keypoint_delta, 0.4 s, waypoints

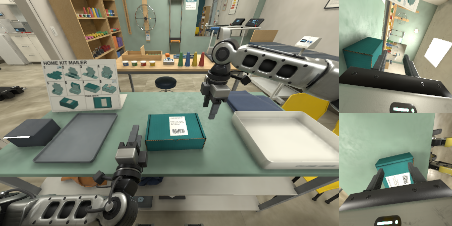R 156 281 354, 0 100 0, 5 0 -100, 66. L -114 311 258, -4 0 100, 0 -100 0, 44. Base. Head 0 40. Camera 451, 0 64 77, 100 0 0

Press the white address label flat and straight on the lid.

R533488504501500499501500499 L501500500499499501499499501 B500500500 E500500
